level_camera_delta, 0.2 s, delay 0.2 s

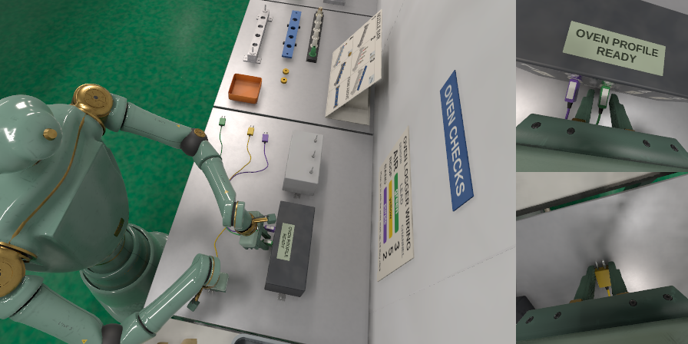R -106 1129 236, 0 100 0, -98 0 19, 24. L 67 1091 373, 49 87 -10, -20 0 -98, 28. Base. Camera 1143, 3 86 51, 100 -4 0

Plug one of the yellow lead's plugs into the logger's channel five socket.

R502473501502495494490 L481469505497504504500 B500500500
